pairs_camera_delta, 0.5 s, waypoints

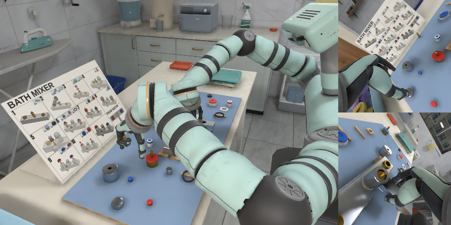R 96 37 936, 12 87 49, 40 -49 77, 22, tips 12 22 104, 21 56 105, 2 57 106. L -98 97 654, 3 87 50, 82 27 -51, 37, tips 13 -5 105, 12 -73 105, 5 -37 62. Base. Camera 587, -3 -87 -50

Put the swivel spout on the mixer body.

R: position x=+0 y=+9 z=+4 rotation rx=+0.0 ry=+0.2 rz=+0.0 grip=-15 thumb thumb_x=+9 thumb_y=+33 thumb_z=-14 index index_x=-4 index_y=-22 index_z=-9 middle middle_x=+2 middle_y=-11 middle_z=-5 | L: position x=+0 y=+0 z=+0 grip=+1 thumb thumb_x=+0 thumb_y=+0 thumb_z=+0 index index_x=+0 index_y=+1 index_z=+0 middle middle_x=+0 middle_y=+0 middle_z=+0 | base forward=+0 left=+0 turn_left=+0.0
